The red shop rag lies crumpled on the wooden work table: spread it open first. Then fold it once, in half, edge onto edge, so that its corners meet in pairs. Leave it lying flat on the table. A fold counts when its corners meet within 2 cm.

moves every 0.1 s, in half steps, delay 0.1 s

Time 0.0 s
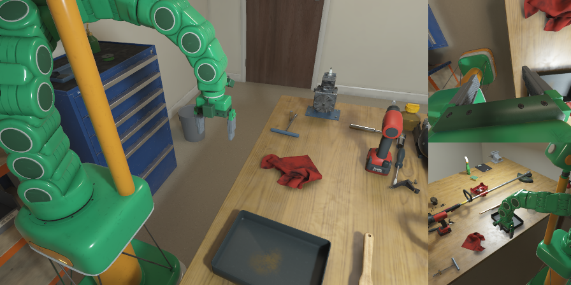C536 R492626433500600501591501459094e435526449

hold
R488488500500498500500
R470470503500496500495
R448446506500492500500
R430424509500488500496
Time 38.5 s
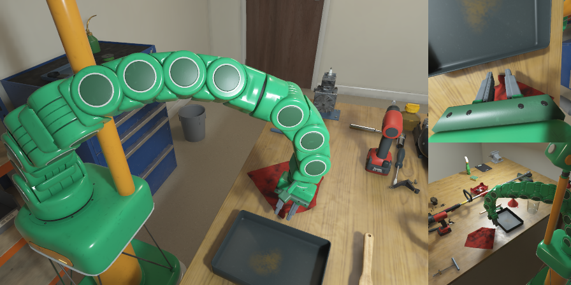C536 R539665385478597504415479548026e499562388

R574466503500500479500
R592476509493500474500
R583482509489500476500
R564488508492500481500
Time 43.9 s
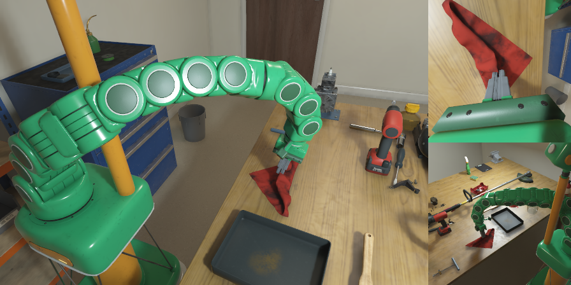C536 R543665429478597510413476543002e502567406

R476532511501500502512e494514515
R482516510e492504514
R482496510501500502517e489492513
R483476507503500505500
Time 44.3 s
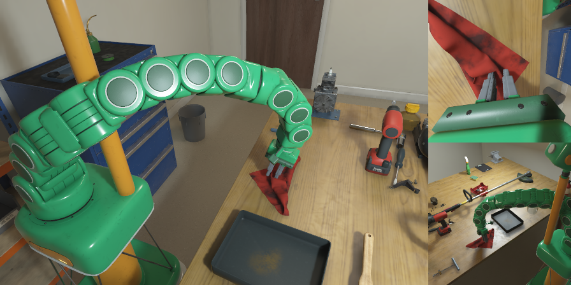C536 R538671432477597510413474543022e500569410

R485462501505500509504
R493456470504500511500
R502454437504500511500
R501462415
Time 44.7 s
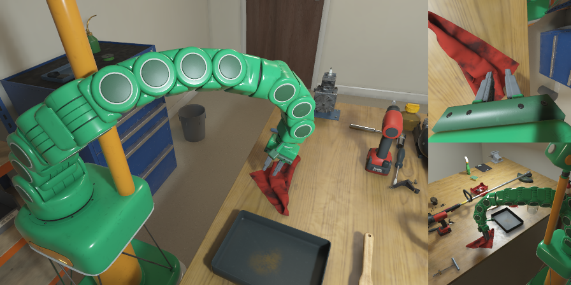C536 R536662428471595513415468542026e499564408

R501474406501500502500
R500484420
R499488444
R500492470
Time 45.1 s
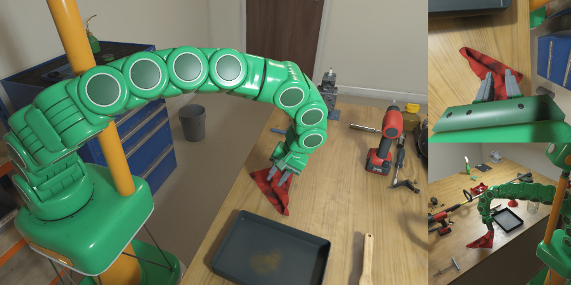C536 R536657410469594514416466542026e499560395

hold
R499500498
hold
R502500504498504501500
R510502515493516499500
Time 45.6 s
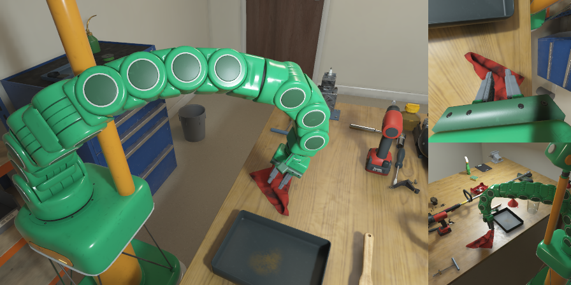C536 R536657408469594514416466542026e499559393

R522504527487532498500
R532508542480548497500
R541510550473560497497
R543510554472562495500
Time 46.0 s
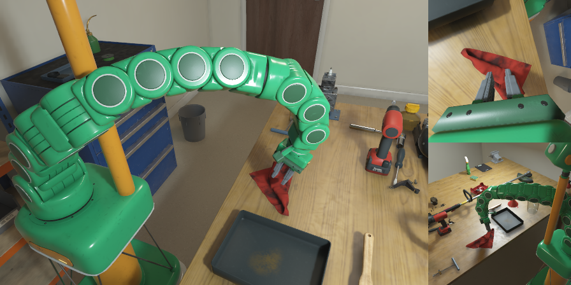C536 R542658415473596510432473568024e501560397

R540512551475558496500
R533510544479550495500
R525508529484538495500e512520521
R514504517492522498500e505516509
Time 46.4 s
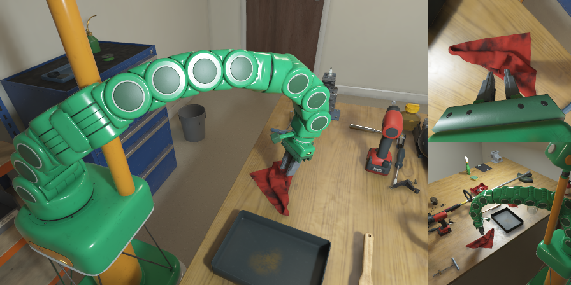C536 R550660425479598503465490593023e506563407

Re501506502
hold
hold
R499524503497500499503
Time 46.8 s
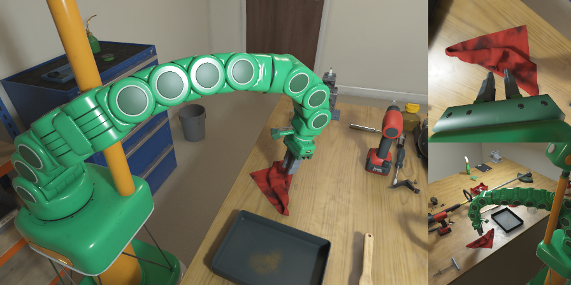C536 R551660426480598502470492595023e506565408

R499546503496500497504
R501546502497498499500
R500536500
R500530500499500498500
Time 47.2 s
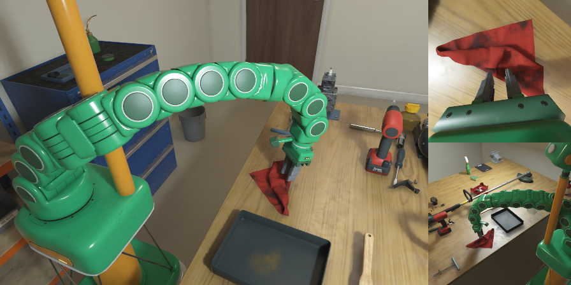C536 R551669427480598500470494595027e507571409

R498526501
R498514501
R500504500
hold
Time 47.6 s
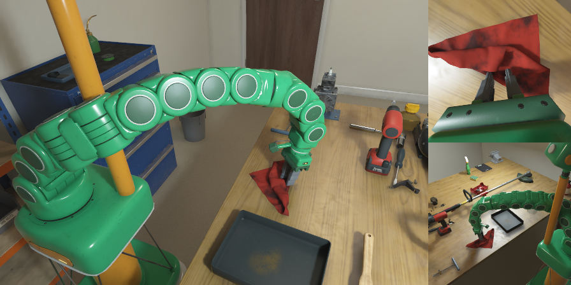C536 R551673426481598499470495595027e508574409

hold
R499500503500500500496
hold
R499500503500500500496
R499500503500500500496
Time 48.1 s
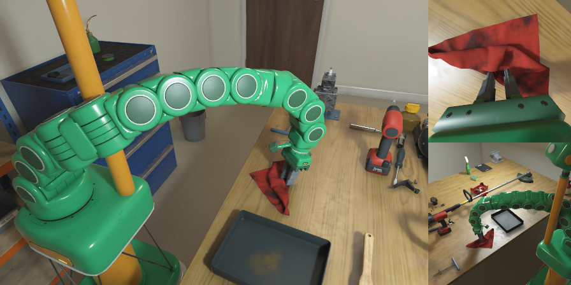C536 R551673427481598499470495595023e508574409

R499500503500500500496
R499498503500500500496
R499498503500500500496
R499500503500500500496
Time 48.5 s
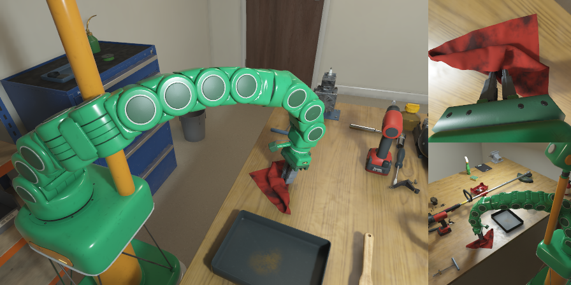C536 R551673427481598499470495595015e508574409

R500500500500500500496
hold
R500500500500500500497
hold
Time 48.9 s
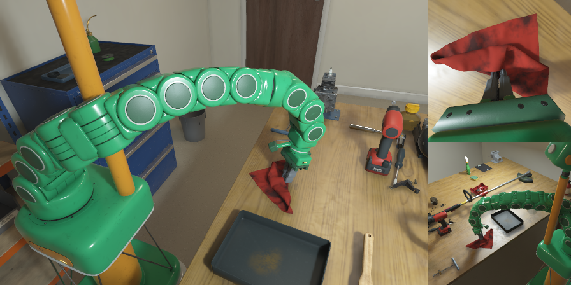C536 R551673427481598499470495595008e508574409

hold
hold
R500500500500500500497
hold
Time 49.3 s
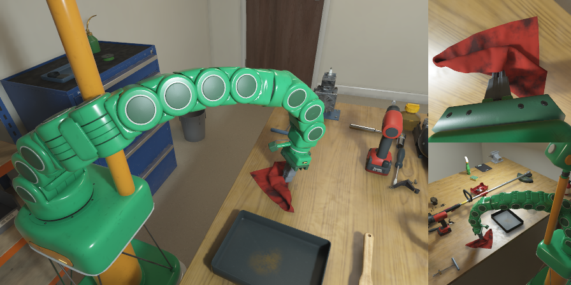C536 R551673427481598499470495595002e508574409

hold
R504482498504492498505
R509466495506484499500
R511460494508482498500
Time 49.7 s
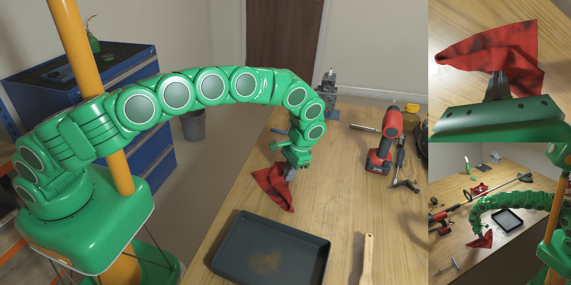C536 R551671427482598500466493594003e507573409

R509466495506484499500
R504480495504492500500
R502492499
hold
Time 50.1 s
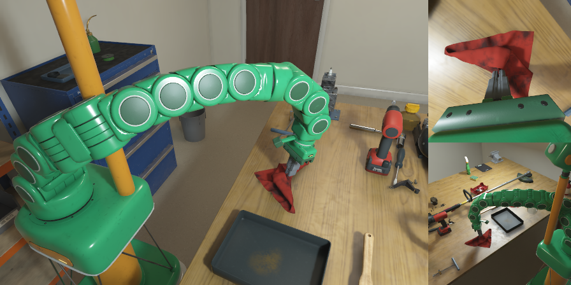C536 R553665426482598503458490590003e507570406

hold
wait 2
R500514500
R500530500
R500536500
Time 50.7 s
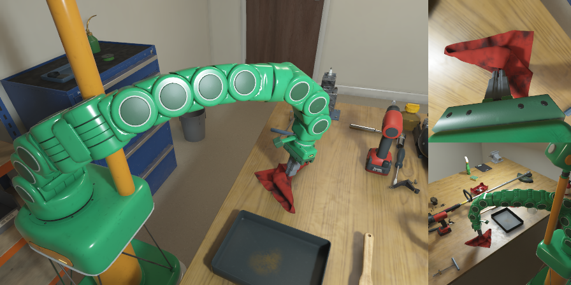C536 R553666426482598503458490590003e507571405

R498532501500498500518
R498518501
hold
hold
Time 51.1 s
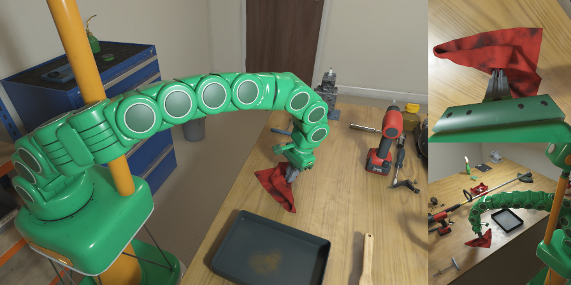C536 R553672426482598502457490590003e508576405

hold
hold
hold
hold
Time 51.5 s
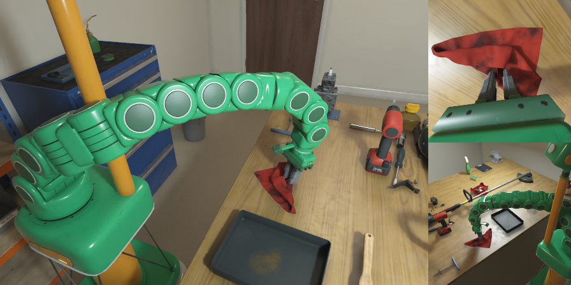C536 R553672426482598502457490590021e508576405

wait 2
R495480498e493478508
R488462500500504500505
R482470501496516505500
R476486502492528507507
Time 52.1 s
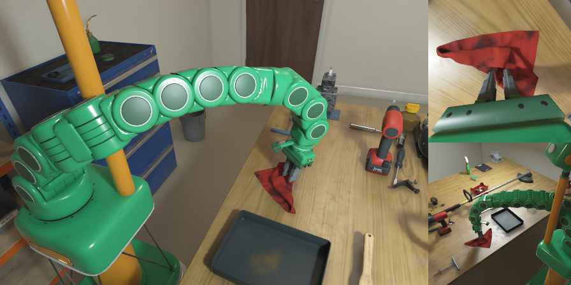C536 R552669426482598503457490590021e506571406

R471496502490532508500
R471502502492532507500
R474512503494524506500e495504507
R482518501496516505500
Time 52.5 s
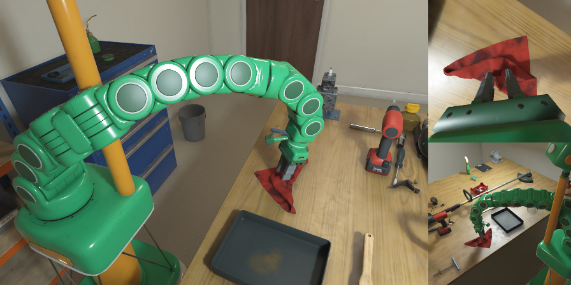C536 R547667427478598501477493597028e505567410

R491524500
R497526499
R500516500
hold
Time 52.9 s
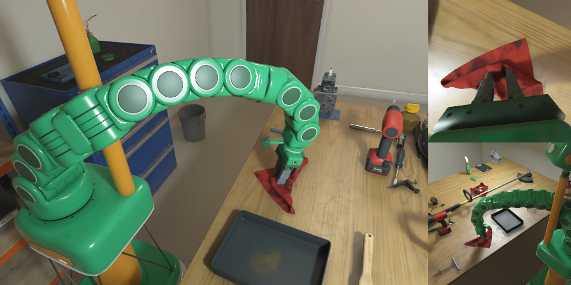C536 R543671427476597501487495599028e505570410

R501500502
hold
hold
hold
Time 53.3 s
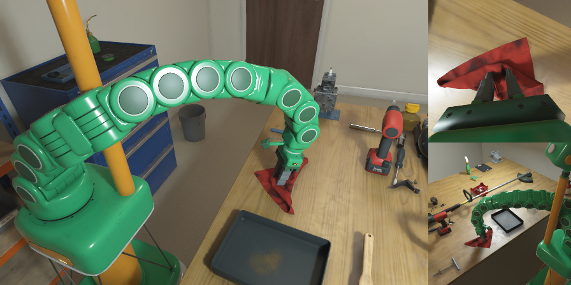C536 R543673427476597501487495599028e505571410

R500500500500500500496
hold
R500500500500500500497
hold
R500498500500500500496
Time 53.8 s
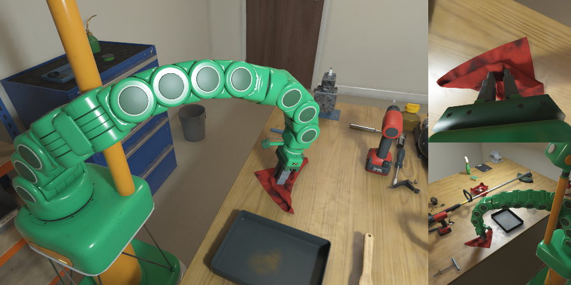C536 R543673427476597501487495599021e505571410

R499498503
R499500503500500500496
hold
hold
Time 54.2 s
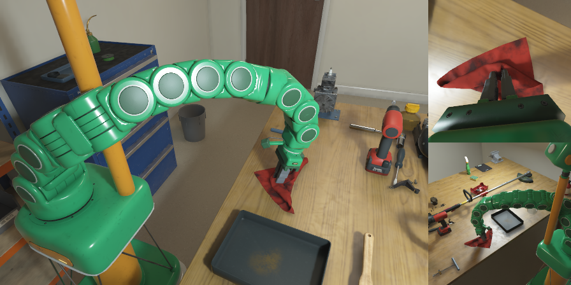C536 R543673427476597501487496599013e505571411

hold
R500500500500500500496
hold
R500498500500500500497
